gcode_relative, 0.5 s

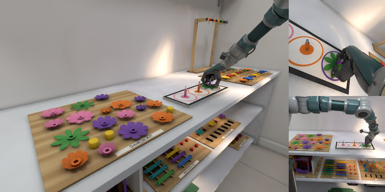R 263 -699 14, 1 10 -100, 95 -30 -2, 8, tips 18 31 107, 18 61 108, 6 45 63, -10 43 56, -22 42 51. Base. Camera 100 158 261, 54 -77 -35, -82 -57 -2

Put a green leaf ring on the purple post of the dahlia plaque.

G91 G1 X0.0 Y0.0 Z0.0 A0.0 B0.0 C0.0 S11.6
M100 (thumb) 0.7 -7.9 3.8
M100 (index) -1.1 8.2 2.8
